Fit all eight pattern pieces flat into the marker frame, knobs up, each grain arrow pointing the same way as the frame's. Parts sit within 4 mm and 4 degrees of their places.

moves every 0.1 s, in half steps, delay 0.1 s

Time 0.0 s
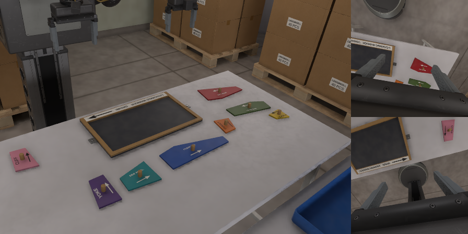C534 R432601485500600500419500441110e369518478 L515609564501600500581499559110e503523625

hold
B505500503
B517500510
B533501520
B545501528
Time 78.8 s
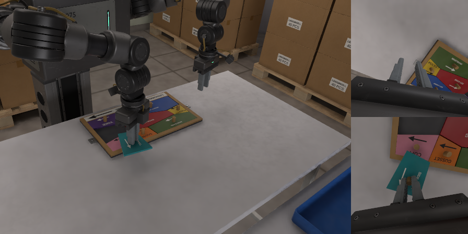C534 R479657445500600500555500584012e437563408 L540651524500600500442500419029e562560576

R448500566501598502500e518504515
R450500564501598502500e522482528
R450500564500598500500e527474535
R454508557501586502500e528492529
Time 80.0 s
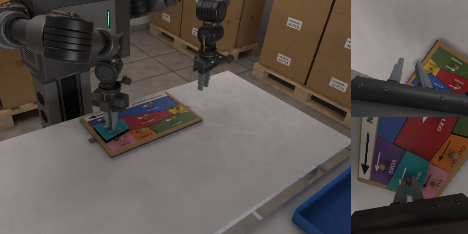C534 R460665470500600500595500469012e449568417 L540651524500600500441500419029e562560576

hold
hold
R497502500502500506500
R494504499504500509500
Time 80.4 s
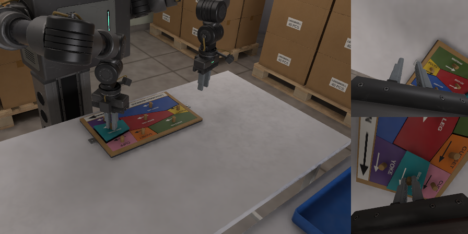C534 R460666470500600500595500469012e449569417 L540651524500600500441500419029e562560576

R494506499
R499508498
R502506499
R504504499
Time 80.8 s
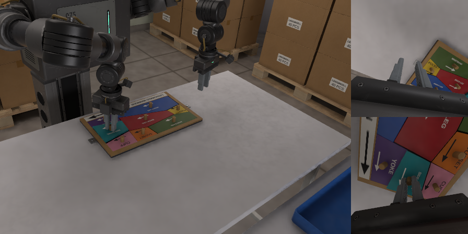C534 R459667470496600502595504469012e448570416 L540651524500600500441500419029e562560576

R504504499
hold
R500504500498502497500
R497506500497502495500
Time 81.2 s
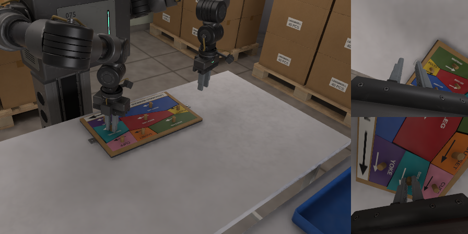C534 R460667470496600502595504469011e448571416 L540651524500600500442500419029e562560576

R497508500497500495500
R496508501498498497500
hold
hold
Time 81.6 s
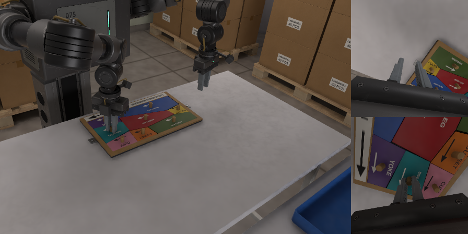C534 R460668470500600500595500469012e449571417 L540651524500600500442500419029e562560576

hold
R497502500502500499514
R497502500502500499507
hold
